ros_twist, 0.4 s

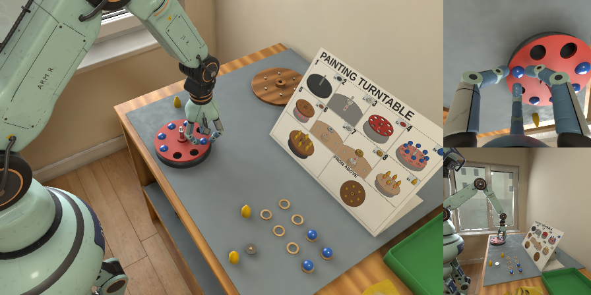R 467 116 66, 0 0 -100, -62 79 0, 29, tips 0 -23 147, 19 12 147, -19 11 146. Base. Camera 152 -520 844, 33 56 -76, 86 -52 -1

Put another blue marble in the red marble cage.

twist: {linear: {x: 0.035, y: -0.180, z: 0.047}, angular: {x: 0.00, y: 0.00, z: 0.00}}
gripper: {position: 0.034}
thumb: {thumb_x: 0.000, thumb_y: 0.004, thumb_z: 0.002}
index: {index_x: -0.003, index_y: -0.001, index_z: 0.002}
middle: {middle_x: 0.000, middle_y: 0.000, middle_z: 0.000}
cmd_vel: {linear: {x: 0.000, y: 0.000}, angular: {z: 0.000}}
